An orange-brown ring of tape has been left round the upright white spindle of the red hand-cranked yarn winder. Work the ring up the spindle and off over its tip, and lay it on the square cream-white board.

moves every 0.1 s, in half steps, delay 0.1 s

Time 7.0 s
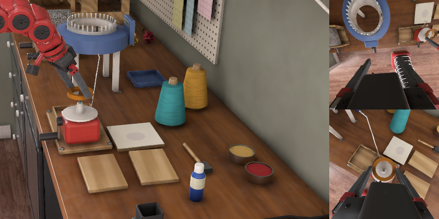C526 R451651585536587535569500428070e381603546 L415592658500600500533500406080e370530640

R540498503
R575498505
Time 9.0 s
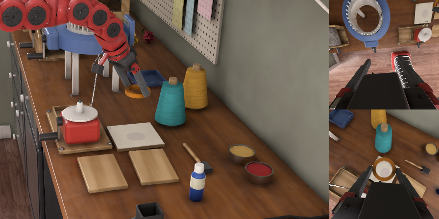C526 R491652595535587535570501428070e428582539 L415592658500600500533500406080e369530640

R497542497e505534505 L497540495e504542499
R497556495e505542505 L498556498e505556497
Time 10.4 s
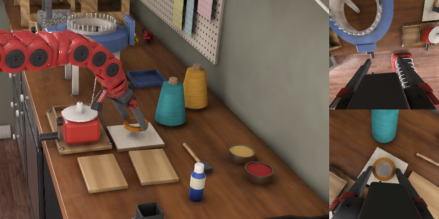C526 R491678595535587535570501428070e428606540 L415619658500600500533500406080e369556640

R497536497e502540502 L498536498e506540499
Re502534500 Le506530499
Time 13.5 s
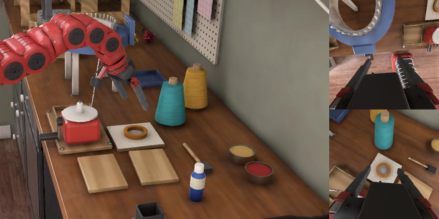C526 R490661595535587535570501428080e427608539 L415626658500600500533500406080e370564641

hold
hold
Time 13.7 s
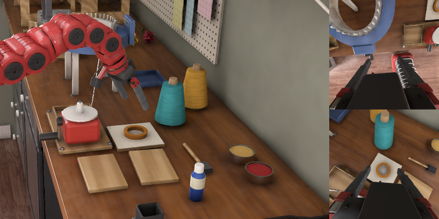C526 R490661595535587535570501428080e427608539 L415626658500600500533500406080e370564641

done
